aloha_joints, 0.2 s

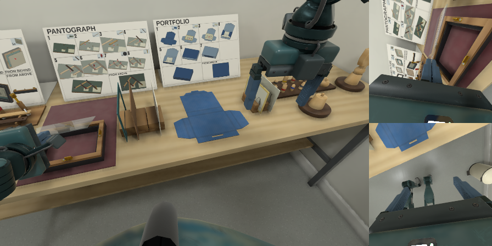R joints -33 133 45 114 -56 79 -132, 392 -234 256, 0 0 -100, 0 -100 0, 110. L joints 96 79 -125 136 0 -66 11, 462 337 128, 88 19 -44, -43 -9 -90, 1. Torso joints 340. Base. Camera 110 -8 488, 71 -7 -70, -10 -99 0
[1.684, 1.382, -2.176, 2.376, 0.006, -1.156, 0.201, 0.01, -0.576, 2.325, 0.779, 1.986, -0.984, 1.376, -2.297, 1.00, 0.340, 0.000, 0.000, 0.000]

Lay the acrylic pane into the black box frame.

[1.625, 1.431, -2.215, 2.354, -0.165, -1.075, 0.211, 0.00, -0.576, 2.325, 0.779, 1.986, -0.984, 1.376, -2.297, 1.00, 0.340, 0.000, 0.000, 0.000]
